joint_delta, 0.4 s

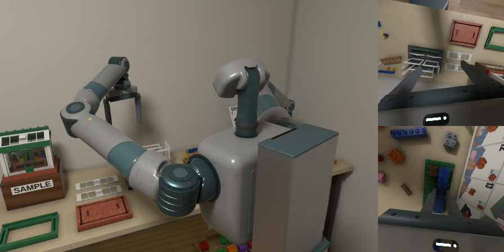R joints 116 26 118 90 -119 -53 6, 393 -737 843, 0 0 -100, 96 -29 0, 31. L joints 105 17 -76 72 98 -111 59, 668 82 1123, 0 0 -100, 0 100 0, 128. Torso joints 628. Base. Camera -455 619 1561, 73 -59 -35, -63 -77 -2

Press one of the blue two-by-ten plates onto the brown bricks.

R490507508493505503499490 L500498499497499500499500 B500500500
